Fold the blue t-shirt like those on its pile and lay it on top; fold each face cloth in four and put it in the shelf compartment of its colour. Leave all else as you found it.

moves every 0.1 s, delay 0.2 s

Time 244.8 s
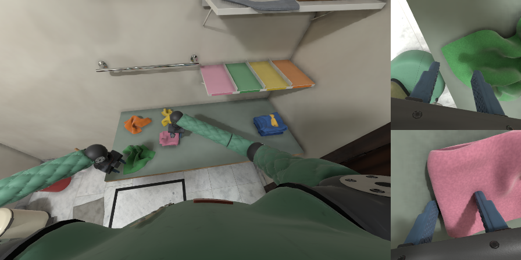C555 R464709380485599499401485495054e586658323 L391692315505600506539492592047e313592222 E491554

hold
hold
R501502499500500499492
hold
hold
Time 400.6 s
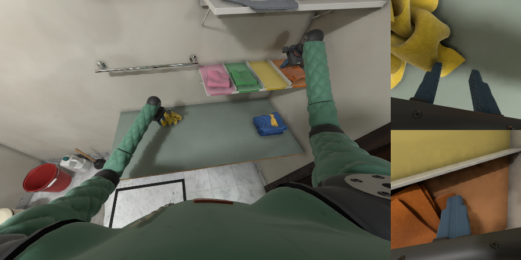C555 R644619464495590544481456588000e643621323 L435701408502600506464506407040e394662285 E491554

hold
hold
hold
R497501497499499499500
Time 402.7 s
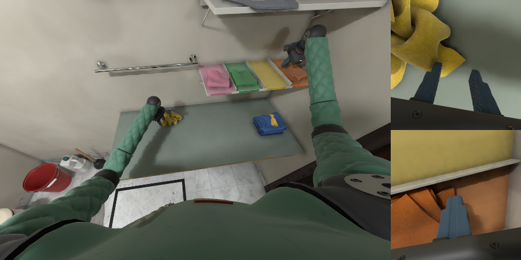C555 R642613458494591542478458588000e645620321 L435701408502600506465506407040e394662284 E491554

hold
hold
hold
R499498493501499499500
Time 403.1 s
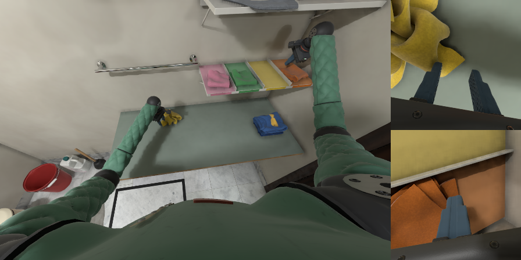C555 R644610456494590543483456588000e646620321 L435701408502600506464506407040e393662285 E491554

R499499486501498499500
R500500482501497498500
R499502482500496498500
R498504484500495498500
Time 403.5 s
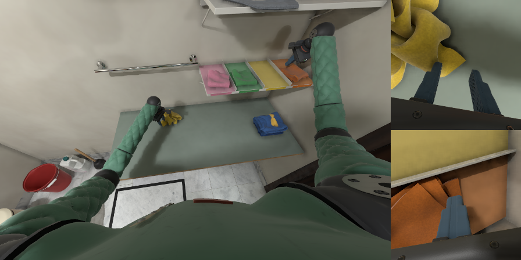C555 R644610453494590544481456588000e648622316 L435701408502600506464506407040e394662284 E491554

R498507487500494498500
R498509491500494497500
R498509495500495498500
R498508497
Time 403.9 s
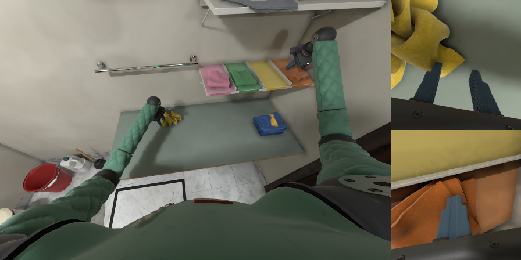C555 R644613447494590544473456586000e650624311 L435701408502600506464506407040e393662285 E491554

R499507497
hold
hold
R499500499
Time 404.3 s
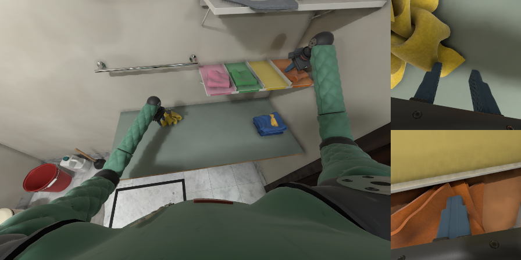C555 R644617447494590544469457585000e651625309 L435701408502600506464506407040e394662285 E491554

hold
hold
R499500501500502500500
R500500504500503501500
R500500508500505502500
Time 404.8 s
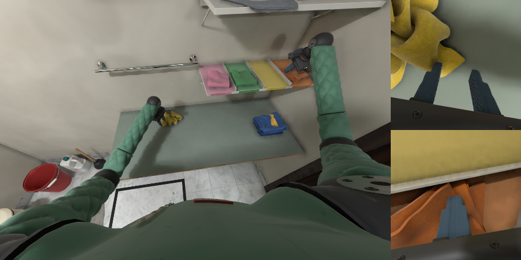C555 R644617447494590544470457585000e650625310 L435701408502600506464506407040e394662285 E491554

R500500510499506503500
R499499510499506503500
R499500509500505502500
R498500506500504501500
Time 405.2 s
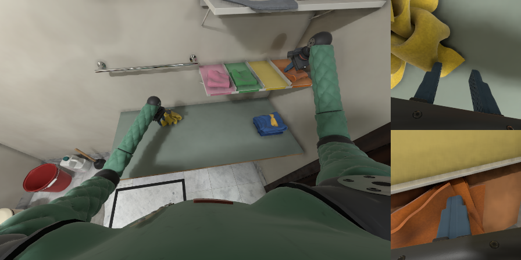C555 R644617451494590543477456587000e648625314 L435701409502600506464506407040e394662285 E491554

R499499504500503501500
R499499502
hold
hold
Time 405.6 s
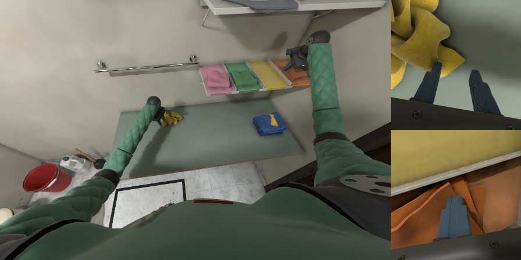C555 R644617453494590543483456588000e646624316 L435701408502600506464506407040e394662285 E491554

hold
R500487498502500500540e500495505
R501474495503500501500e503492505
R502468487506501502500
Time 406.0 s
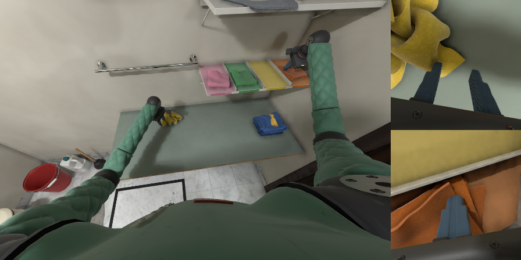C555 R644615453494590544483455588003e647624316 L435701408502600506464506407040e394662285 E491554

R502470478509501503500
R503477465512501504500
R504482455512502504500
R502491449512501504500
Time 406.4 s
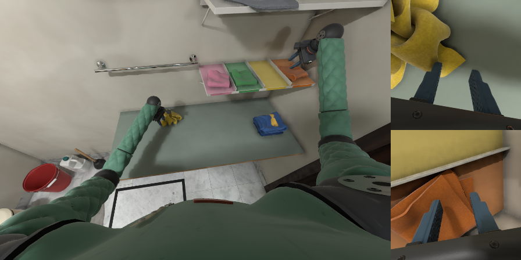C555 R646604445492583555486445582040e651626308 L435701408502600506465506407040e394662285 E491554

R499497451510500503500
R493502453509500502500
R487502456509500501500
R481503462508500501500
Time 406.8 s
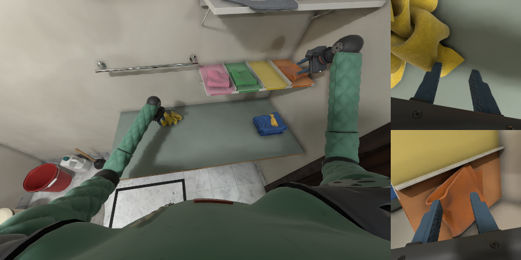C555 R646602428489575566489433574040e652636293 L435701409502600506464506407040e393662285 E491554

R476503468506500501500
R469507472503499500500
R462512474502499499500
R457514476502499499500
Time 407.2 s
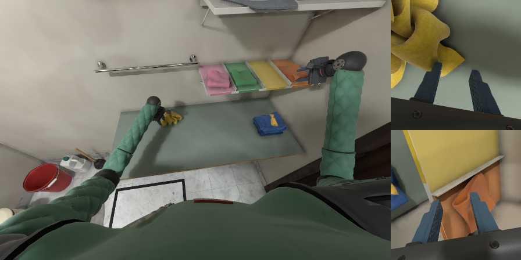C555 R638604413488567573490426566040e647648278 L435701409502600506464506407040e394662286 E491554

R453515478502499500500
R453513482502499499500
R454513486502498499500
R454515489500496497500e489508495
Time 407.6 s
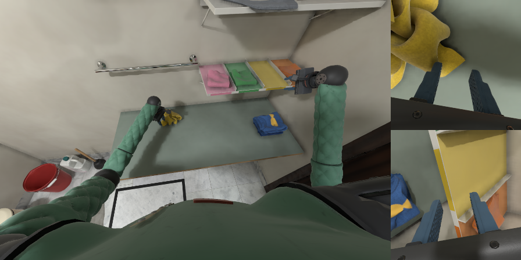C555 R618611403488565575488424564040e637659268 L435701409502600506465506407040e394662286 E491554

R454516491498495495500
R454515491497494493500
R453515491497493493500
R453514491497493494500
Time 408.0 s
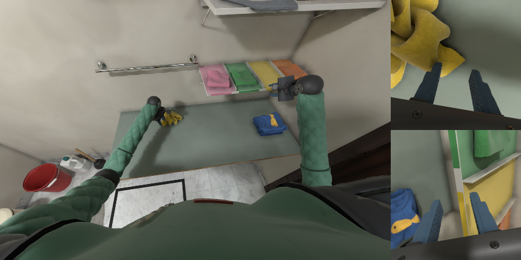C555 R599618399488567573479426564040e634662265 L435701409502600506464506407040e394662286 E491554

R452514491497493494500
R452516491497493494500e493502511
R452518491497493494500e492502511
R454517491498494494500e490503513
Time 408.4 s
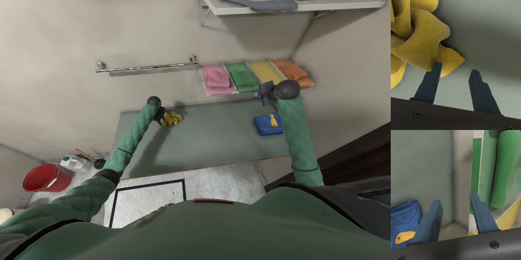C555 R580625396487571569466431564040e632663268 L435701409502600506465506407040e394662286 E491554

R455517491498494493500
R456517492497493493500
R456517493497493494500
R458518493497493494500
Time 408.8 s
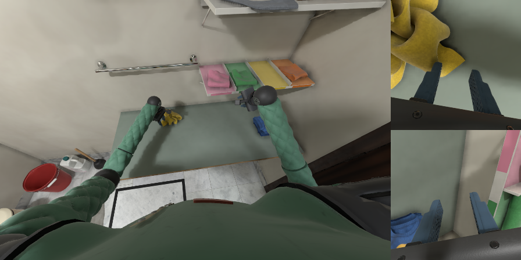C555 R564632393489574566455437563040e629664271 L435701409502600506465506407040e394662286 E491554

R461519493497493493500
R464520494497492493500e488502515
R465521495496491493500e489500516
R468521496495490493500e491499518
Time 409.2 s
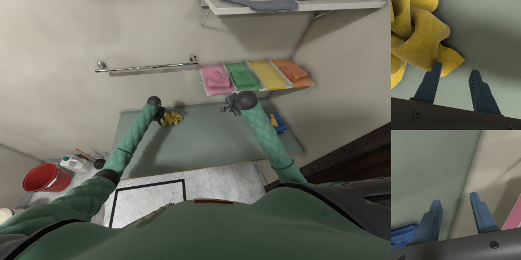C555 R545642390490578561441445560040e622666277 L436701409502600506465506407040e395662286 E491554

R469521497494488493500
R470520500494487493500
R470520502494487493500
R470520504494487492500
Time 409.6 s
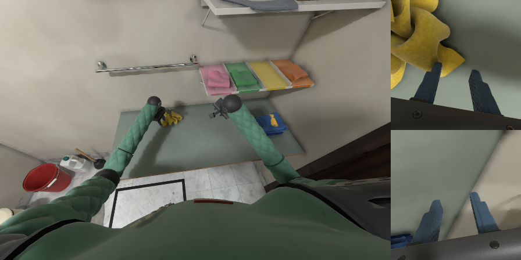C555 R534650389489583554429455554040e620666282 L436701409502600506464506407040e395662286 E491554

R471519505494487492500
R472520507494487493500
R473521508494487493500
R474522510495487493500
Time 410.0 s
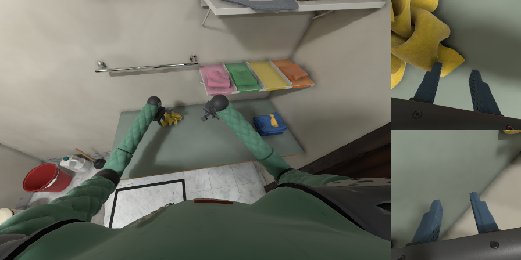C555 R520660392490589544414470541040e613664294 L436701409502600506465506407040e395662286 E491554

R475522511495487492500
R478521510495488493500e484493527
R482518509495489494500
R488515508496492495500
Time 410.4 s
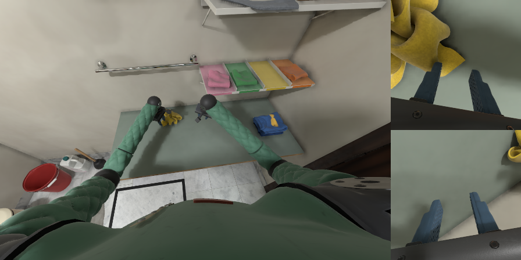C555 R511669396492593536406481528040e608663301 L436701409502600506465506407040e395662286 E491554

R492511506497494497500
R496505502
hold
R500498499500500499500
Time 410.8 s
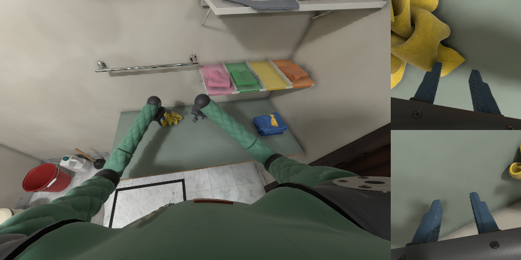C555 R507675399494595530402488518040e604661308 L436701408502600506465506407040e395662285 E491554

R500498499
R500499499500500500500
hold
L501502499
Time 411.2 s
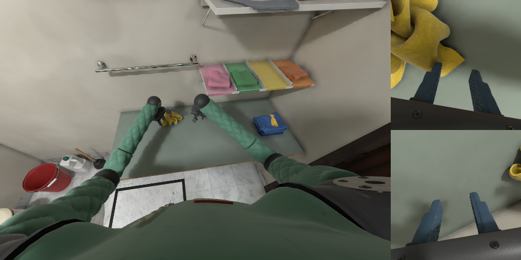C555 R506675399495595530402489518040e604661308 L436701408502600506465506407040e395662285 E491554

L501507499
L501512499
L501514500
L502513500501500500500
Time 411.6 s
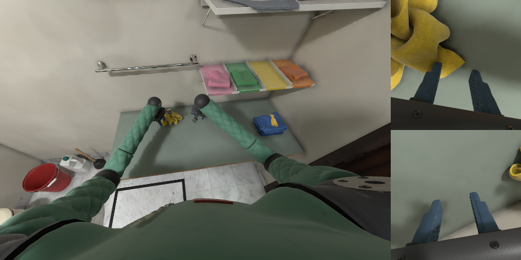C555 R506675399495595530402489518040e604661308 L436704409502600506465506407040e396662285 E491554

L502512501
L501510500
L501506500
L501503500
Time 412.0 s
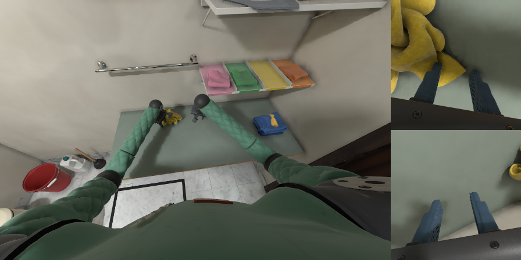C555 R506675399495595530402489518040e604661308 L437709409502600507465507407040e397663285 E491554

hold
hold
L501502499499500500492
L501503499
L501503500
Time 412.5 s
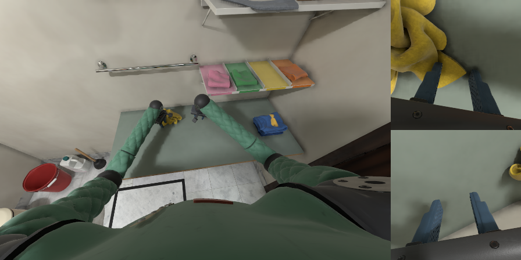C555 R506675400495595530402489518040e604661309 L437710410502600507465508407040e397663285 E491554

L500502499500500500492
hold
L500502497499500500492
hold
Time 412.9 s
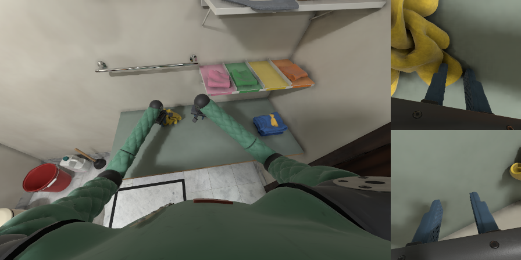C555 R506675400495595530402489518040e604661308 L437710410503600508465508407024e397663285 E491554

L500502497499500500493
hold
L500502497499500500497
hold
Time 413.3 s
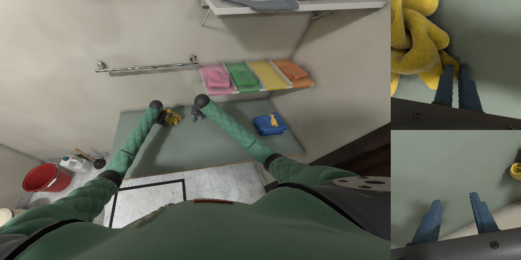C555 R506675399495595530402489518040e604661308 L437710410503600508465508407010e397663285 E491554

L500501498499500500497
hold
hold
hold
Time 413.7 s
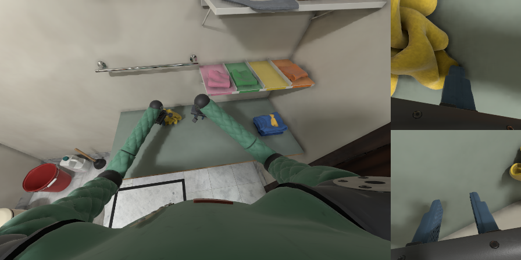C555 R506675399495595530402489518040e604661308 L437710410503600507465508407000e398663285 E491554

hold
L500500498
L499495498
L499489498
L499490499e498495507
L500494499
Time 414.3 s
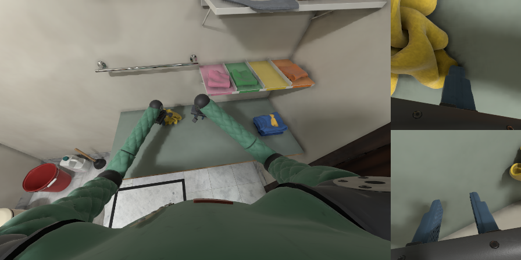C555 R506675399495595530402489518040e604661308 L437709409503600507465507407000e397663285 E491554

hold
L500498499
hold
hold
hold
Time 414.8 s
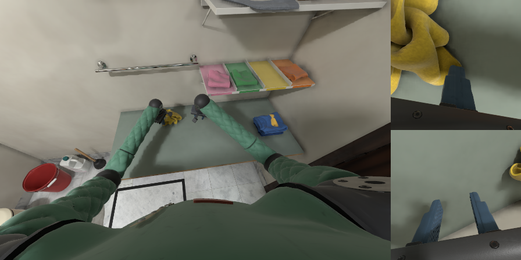C555 R506675399495595530402489518040e604661308 L437707410503600507465507407000e396662285 E491554

L500499500
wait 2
L500498499
hold
L500496498499499501538
L501491497497498501500
L501490497497497501500
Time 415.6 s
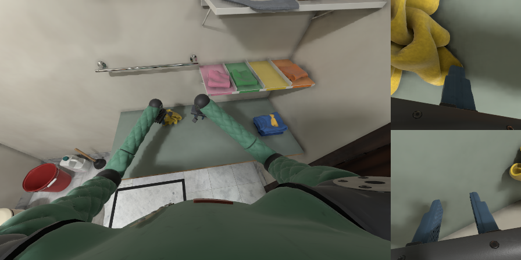C555 R506675399495595530402489518040e604661308 L437707410503600507465507407000e396662285 E491554

L500493498
hold
hold
hold
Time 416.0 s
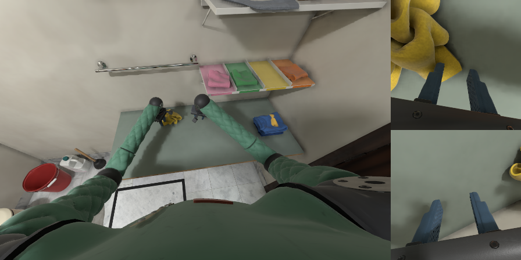C555 R506675399495595530402489518040e604661308 L437705409501600503468503405038e397662287 E491554

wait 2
L499499500500504500503
L497500501500508500503
L496502502500510500503
L497505503500510500495
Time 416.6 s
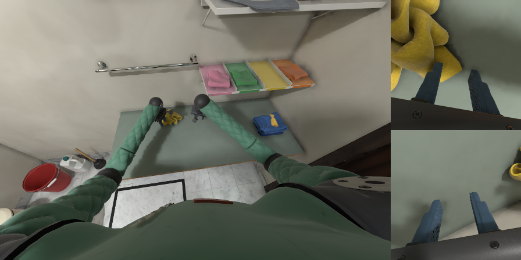C555 R506675399495595530402489518040e604661308 L437705409501600503466503406038e397662287 E491554

L499511503500508500500
L501514503500505500500
L501510502
hold
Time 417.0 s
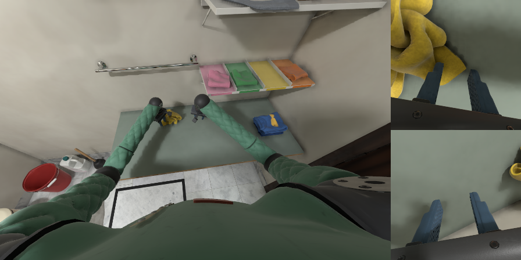C555 R507675399495595530402489518040e604661308 L436708411502600503454503411036e395660289 E491554

hold
hold
L500502499500500500492
hold
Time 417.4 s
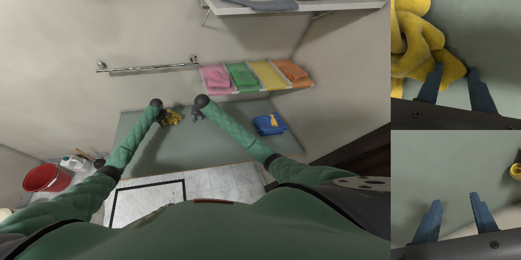C555 R506675400495595530402489518040e604661308 L436710412502600503452504412036e396660289 E491554

L501503499
L500502499500500500492
hold
L500501498500500501492
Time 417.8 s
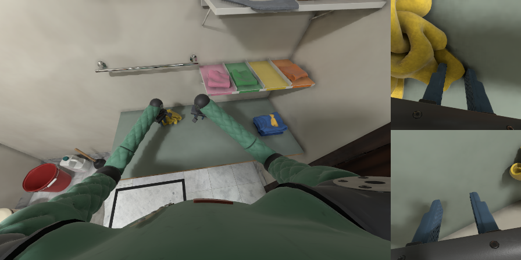C555 R506675400495595530402489518040e604661308 L436710412502600504452504413020e396660289 E491554

hold
L499501498499500500495
hold
L499501498500499500497
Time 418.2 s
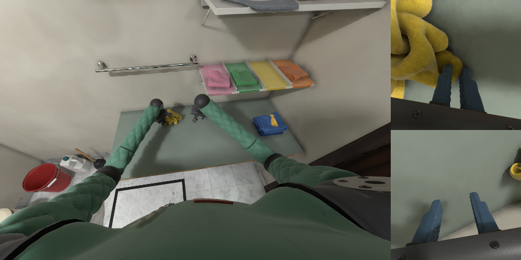C555 R506675399495595530402489518040e604661308 L436710412502600504451504413006e396660289 E491554

hold
hold
L499502498499500500500
hold
hold
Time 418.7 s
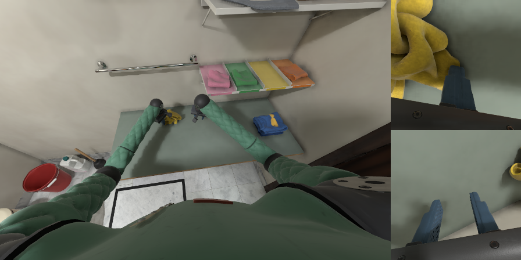C555 R506675399495595530402489518040e604661308 L436710412502600504452504412000e396660289 E491554

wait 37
L500498497499500501500
L500494498498500502500
L501493500496500502500
L503493503496500502500
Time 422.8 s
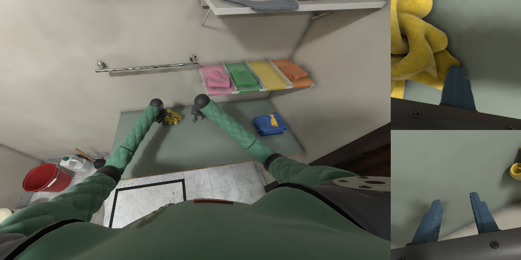C555 R506675399495595530402489518040e604661308 L436710412502600503452504413000e396660289 E491554

R500498499 L504497504497500502500
L504501503
L501504502
L500504500
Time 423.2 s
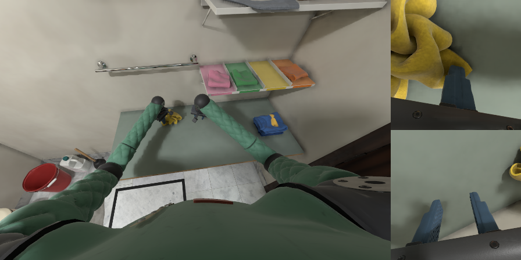C555 R507675399495595530402489518040e604661308 L437708413499600498452498413000e398658293 E491554

L499503499
hold
hold
hold
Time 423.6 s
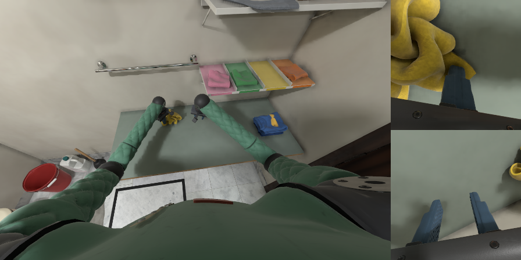C555 R506675399495595530402489518040e604661308 L438710413498600498452497413000e399658294 E491554

L497500493500502500500
L494500485500504500500
L491501477499505500500
L491501473499506500500e484502485
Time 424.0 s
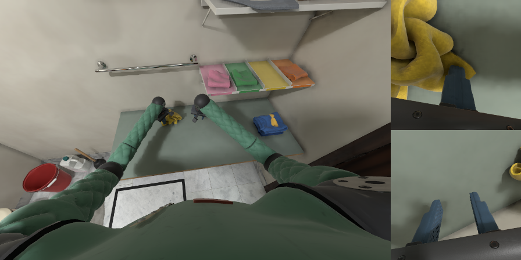C555 R506675399495595530402489518040e604661308 L437710412498600498450497413000e398658293 E491554

L490501471500508500500
L489501470500508500500
L490501470499509500500
L491501470499509500500
